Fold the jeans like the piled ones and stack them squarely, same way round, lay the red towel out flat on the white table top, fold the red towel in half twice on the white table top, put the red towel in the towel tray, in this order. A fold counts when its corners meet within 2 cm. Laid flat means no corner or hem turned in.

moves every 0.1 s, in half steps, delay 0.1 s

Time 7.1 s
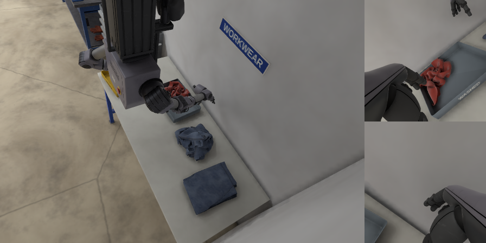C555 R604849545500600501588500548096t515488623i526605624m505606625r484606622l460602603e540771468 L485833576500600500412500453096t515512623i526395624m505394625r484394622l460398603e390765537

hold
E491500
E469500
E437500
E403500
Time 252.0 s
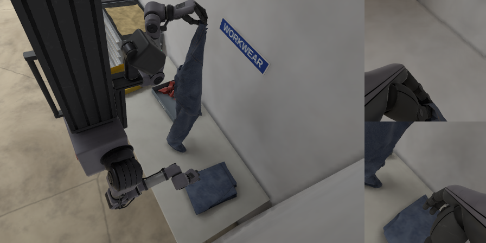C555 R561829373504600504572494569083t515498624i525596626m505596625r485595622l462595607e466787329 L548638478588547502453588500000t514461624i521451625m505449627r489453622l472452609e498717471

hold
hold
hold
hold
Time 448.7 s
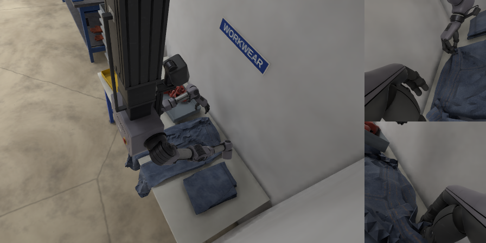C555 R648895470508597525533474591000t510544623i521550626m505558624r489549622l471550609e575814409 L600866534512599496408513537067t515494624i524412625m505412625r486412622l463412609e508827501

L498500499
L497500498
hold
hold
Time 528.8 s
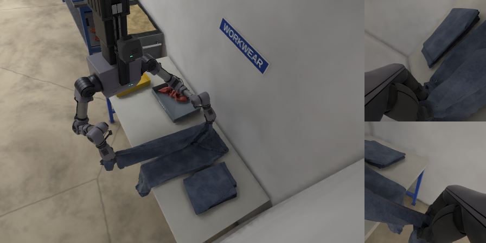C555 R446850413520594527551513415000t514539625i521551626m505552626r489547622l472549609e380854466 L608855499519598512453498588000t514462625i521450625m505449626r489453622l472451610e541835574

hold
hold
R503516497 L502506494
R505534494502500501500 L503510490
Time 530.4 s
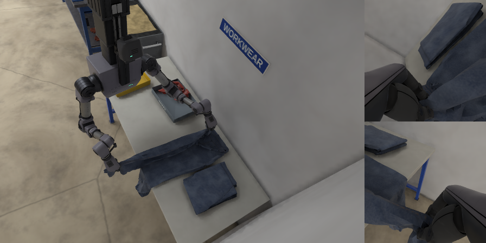C555 R453875405517593533552519417000t514539625i521551626m505552626r489547622l472549609e388857472 L613866489518598512453498588000t514462625i521450625m505449626r489453622l472451610e536842557

R517530475 L513520477
R516530474503500503500 L512520476
R516530474503500503500 L512520479
R515528476 L512520479
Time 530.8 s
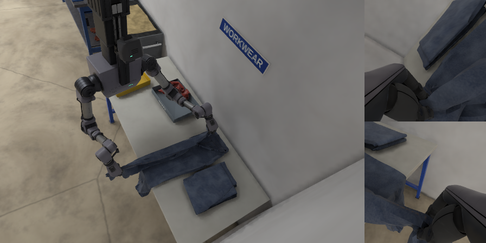C555 R456882400515592536553523418000t514539625i521551626m505552626r489547622l472549609e394857468 L615870485518598512453498588000t514462625i521450625m505449626r489453622l472451610e536842550

R510516485 L509510486
R504506495500500500500 L504504495
hold
hold
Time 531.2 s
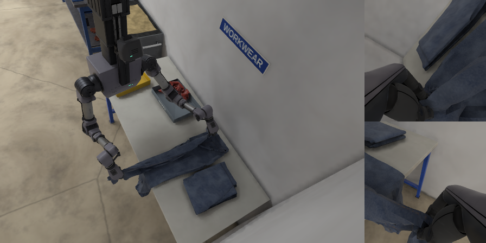C555 R457884398515592536553523418000t514539625i521551626m505552626r489547622l472549609e395856467 L617872483519598512453498588000t514462625i521450625m505449626r489453622l472451610e536842547

hold
R500500500
hold
hold
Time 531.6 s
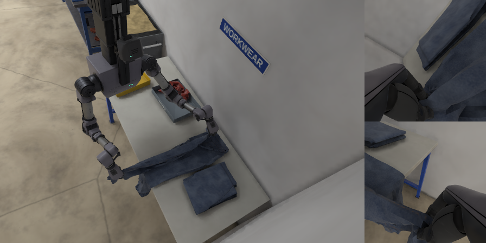C555 R457884398515592536553523418000t514539625i521551626m505552626r489547622l472549609e395856467 L617872483519598512453498588000t514462625i521450625m505449626r489453622l472451610e536842547

hold
hold
hold
hold
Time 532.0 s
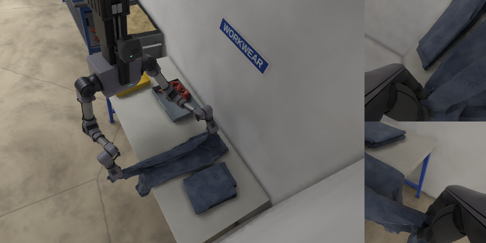C555 R457884398515592536553523418000t514539625i521551626m505552626r489547622l472549609e395856467 L616872483519598512453498588000t514462625i521450625m505449626r489453622l472451610e536842547

hold
R505512494501500498500 L503508493
R510524488 L507518485501500498500
R511528483501500498500 L511520480
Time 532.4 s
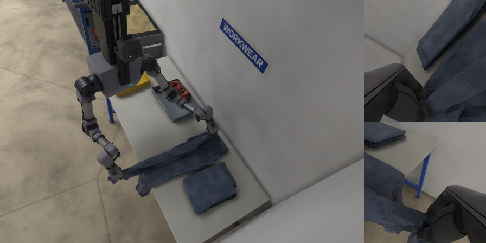C555 R458886397515592536553523418000t514539625i521551626m505552626r489547622l472549609e395856467 L617873482519598512453498588000t514462625i521450625m505449626r489453622l472451610e536842547

R511528483501500498500 L511520480500500497500
R511530486500500497500 L511520483501500496500
R510530488500500497500 L508520484
R510530488501500498500 L510520482
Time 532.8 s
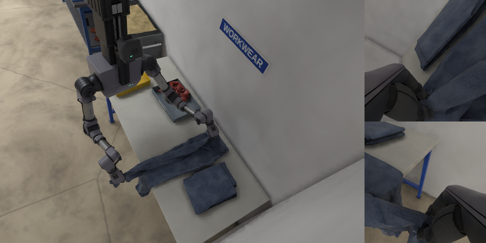C555 R460893394517591537553523419000t514539625i521551626m505552626r489547622l472549609e398856465 L619878478521597513453498588000t514462625i521450625m505449626r489453622l472451610e535841540

R511526486501500498500 L510520482501500498500
R508518491 L507512488
hold
hold
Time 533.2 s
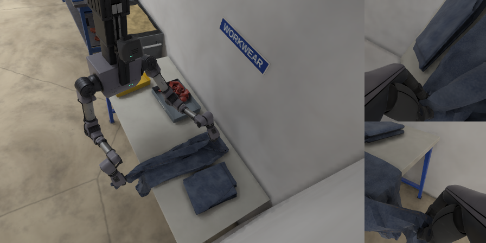C555 R462897392517591538554523419000t514539625i521551626m505552626r489547622l472549609e399856464 L621881475521597513453498588000t514462625i521450625m505449626r489453622l472451610e535841537

hold
L498500499 B501500500
B509498500
B523496500
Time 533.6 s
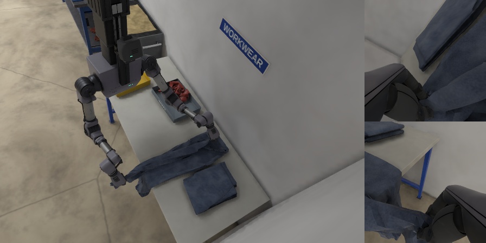C555 R462897392517591537554523419000t514539625i521551626m505552626r489547622l472549609e399856464 L621881475521597513453498588000t514462625i521450625m505449626r489453622l472451610e535841537

B538493501
B547492501
B548491501
B539493501
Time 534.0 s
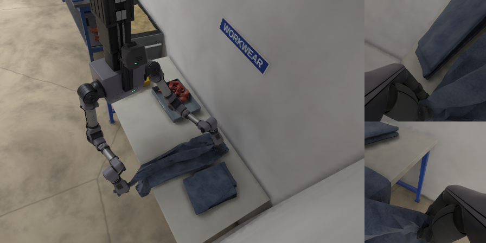C555 R472897375517591537554523419000t514539625i521551626m505552626r489547622l472549609e408856447 L630880459521597513453499588000t514462625i521450625m505449626r489453622l472451610e544841520

B525495501
hold
hold
L498502506
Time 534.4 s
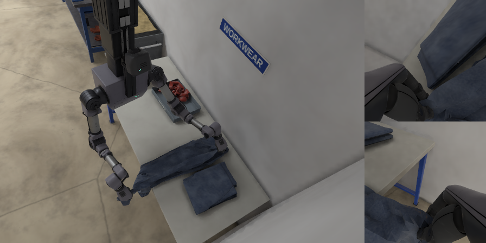C555 R475897369517591537554523419000t514539625i521551626m505552626r489547622l472549609e412856441 L633880453521597513452498588000t514462625i521450625m505449626r489453622l472451610e547841514

hold
hold
hold
hold
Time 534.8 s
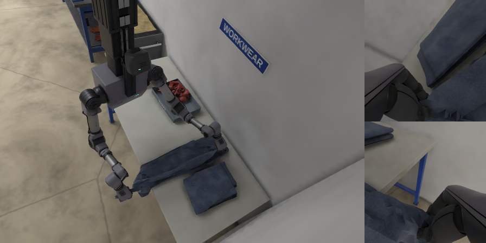C555 R474897370517591537554523419000t514539625i521551626m505552626r489547622l472549609e411856442 L633881454521597513452498588000t514462625i521450625m505449626r489453622l472451610e547841515

hold
hold
R501508498501500498500 L502512494504498501500
R503516497505500497500 L506524489510498500500
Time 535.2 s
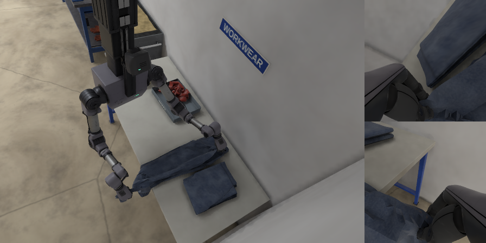C555 R474897370517591537554523419000t514539625i521551626m505552626r489547622l472549609e411856442 L633881454521597514452498588000t514462625i521450625m505449626r489453622l472451610e547841515

R504520495505500497500 L508528484513498500500
R505520494504500495500 L508528484513498500500
R504520495504498495500 L507528485512496502500
R503520497504498495500 L506530487512496502500
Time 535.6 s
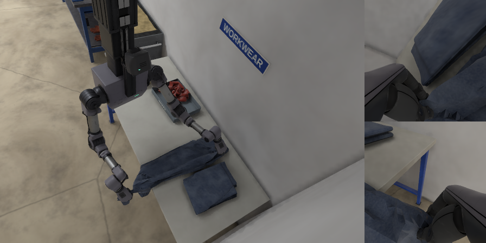C555 R475901369520589541555524420000t514539625i521551626m505552626r489547622l472549609e411855440 L634887451520595522451490587000t514462625i521450625m505449626r489453622l472451610e547838507

R502520494505500497500 L507530485513496500500
R504520495505500497500 L506528487513498500500
R501512496503500497500 L504516493
L500506497503500500500
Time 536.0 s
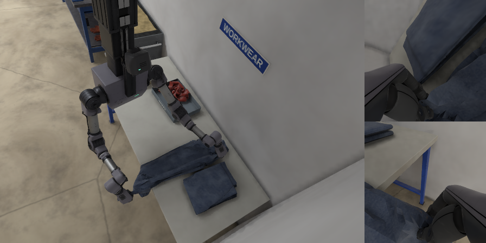C555 R476905368522587544556526421000t514539625i521551626m505552626r489547622l472549609e411855438 L635893449518593531449482584000t514462625i521450626m505449626r489453622l472451610e549833498

hold
L500500500
hold
hold
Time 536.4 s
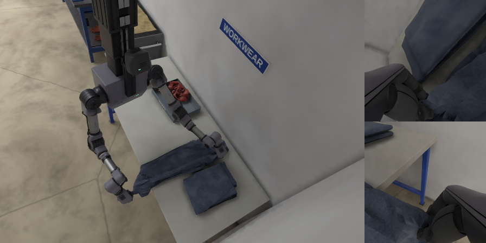C555 R476905368522587544556525421000t514539625i521551626m505552626r489547622l472549609e411855438 L635893449519593532449482584000t514462625i521450626m505449626r489453622l472451610e549832497

hold
hold
R500500500
hold
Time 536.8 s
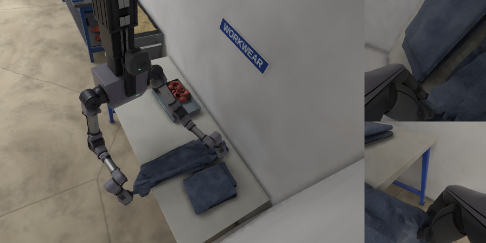C555 R476905368522587544556525421000t514539625i521551626m505552626r489547622l472549609e411855438 L635893449519593531449482584000t514462625i521450626m505449626r489453622l472451610e549832497

hold
hold
hold
hold
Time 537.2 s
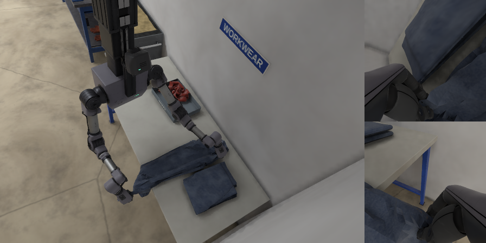C555 R476906368522587544556525421000t514539625i521551626m505552626r489547622l472549609e411855438 L635893449519593531449482584000t514462625i521450626m505449626r489453622l472451610e549832497

hold
hold
hold
hold
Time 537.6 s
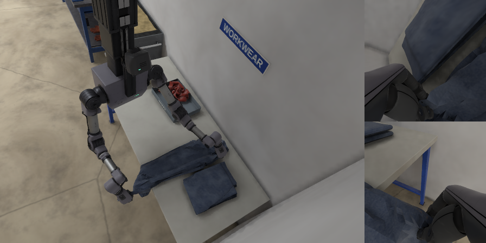C555 R476906368522587544556525421000t514539625i521551626m505552626r489547622l472549609e411855438 L635893449519593531449482584000t514462625i521450626m505449626r489453622l472451610e549832497

hold
hold
hold
hold
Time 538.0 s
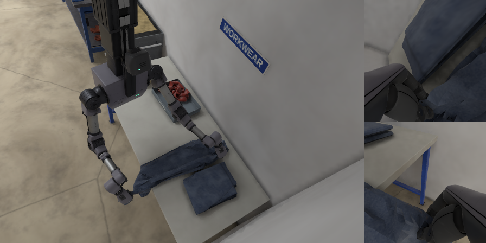C555 R476906368522587544556525421000t514539625i521551626m505552626r489547622l472549609e411855438 L635893449519593531449482584000t514462625i521450626m505449626r489453622l472451610e549832497

R506516502502500494500 L501502498
R510534503503502490500
R511540506503504487500 L501504498
R512540507501504486500 L501504498
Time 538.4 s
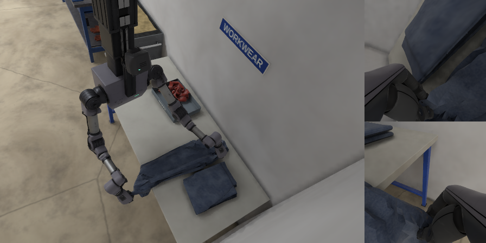C555 R477910369527585545556524421000t514539625i521551626m505552626r489547622l472549609e411855438 L636893448519593531449482584000t514462625i521450626m505449626r489453622l472451610e549831497

R512542507501502486500 L501504498
R513540506503502487500 L501502498
R512540505504504485500 L503502497
R512540505504504485500 L501504496
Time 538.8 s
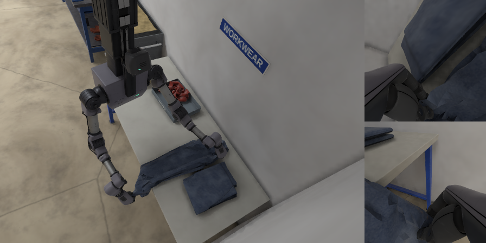C555 R480918370536581546557520420000t514539625i521551626m505552626r489547622l472549609e411855438 L636894448519593532449482584000t514462625i521450626m505449626r489453622l472451610e549831496

R512538505503504487500 L500504497
R512540505501504486500 L501504498
R513540506501502486500 L503502500
R511536506502502488500 L501504498
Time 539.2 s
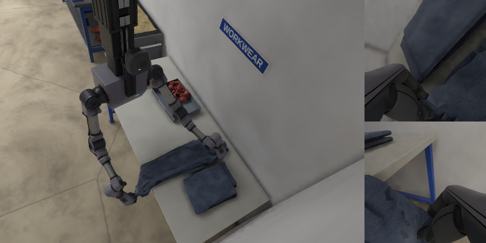C555 R483927371546576547557515419000t514539625i521551626m505552626r489547622l472549609e413854435 L636895448519593531449482584000t514462625i521450626m505449626r489453622l472451610e549830495

R507522504501502493500
hold
hold
hold
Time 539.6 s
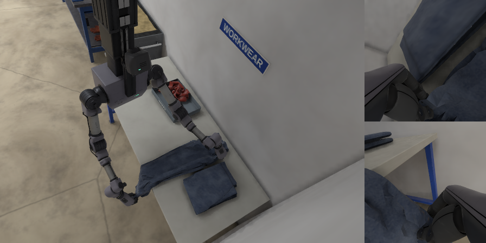C555 R485930372549573547557513419000t514539625i521551626m505552626r489547622l472549609e415853433 L636895448519593532449482584000t514462625i521450626m505449626r489453622l472451610e550830495

Rt506535483i498480491m500491495r500502500l500502500 Lt506465482i498519491m500510494r500497501l500498500
Rt503513494i500499499m500506499r499512501l498511502 Lt503487494i500499499m500494499r499488502l497486502
Rt501483500i502525502m500521500r497530502l494529502 Lt501516500i502474502m500471501r497471502l495474502
Rt501469499i503530500m500532500r497530501l494531500 Lt501531500i503470501m500470499r497470500l494472500
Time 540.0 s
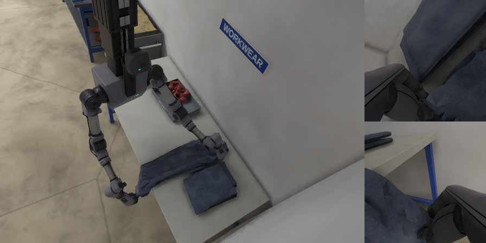C555 R485930372549573547557513419000t514540624i521554626m505555626r489555623l470556611e415853433 L636895448519593531449482584001t514461624i521447626m505443626r489445623l470443611e550830495

Rt501465500i503530498m500525499r498519499 Lt501535500i503471498
Rt500481500i502516498m500515499r499509498 Lt500519499i501485498m500489498r499491498l498490499
Rt500494500i501506499m500505499r499507498l499505499 Lt500505499r499493499l498493499
L501500498m500494500
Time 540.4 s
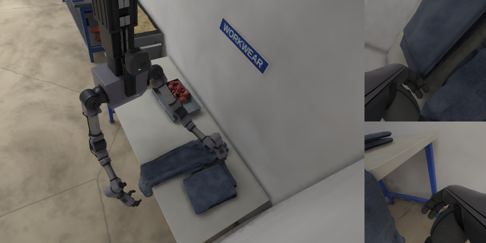C555 R485930372549573547557513419063t515507624i524586625m505585625r486581622l464583610e415853433 L636896448519593532449482584060t515492624i524415625m505418625r486419622l465418610e550830495

Rt500501500 Lm500494500
hold
Lm500494500
hold
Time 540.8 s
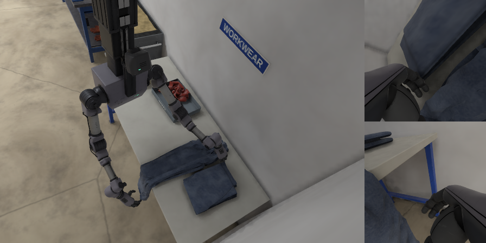C555 R485930372549573547557513419063t515508625i524586625m505586625r486585621l464585610e415853433 L636896448519593531449482584061t515492624i524414625m505415625r486414622l464414610e550830495

hold
hold
hold
hold
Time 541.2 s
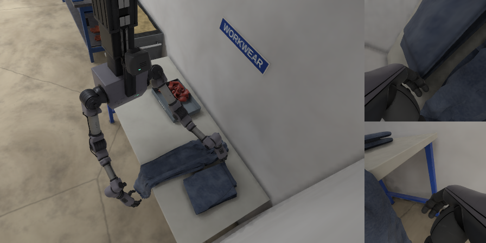C555 R485930372549573547557513419063t515508625i524586625m505586625r486585621l464585610e415853433 L636896448519593531449482584062t515492624i524414625m505414625r486414622l464414610e550830495

R497498497 L500496497
R482482490 L500476497494502501500
R463462482498502499500 L497456497490502500500
R452452479 L493446502489502501500m500500501
